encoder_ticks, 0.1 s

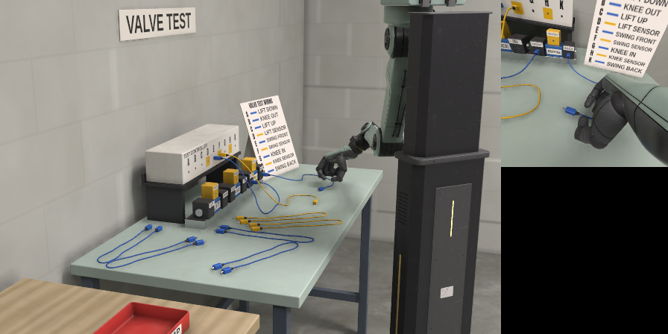R joints 23 22 69 43 -82 -43, 628 -50 33, -18 38 -91, 90 43 0, 11, tips 22 35 129, 23 78 131, 8 53 89, -13 48 80. Torso joints 733. Base. Camera -1643 1250 748, 89 -38 -24, -39 -92 -1
2310,2299,2831,2536,1111,1563,11,22,35,129,23,78,131,8,53,89,-13,48,80,733,0,0,2048

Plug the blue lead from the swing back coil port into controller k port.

2302,2297,2828,2536,1116,1561,11,21,34,129,23,78,130,8,53,90,-13,48,80,733,0,0,2048
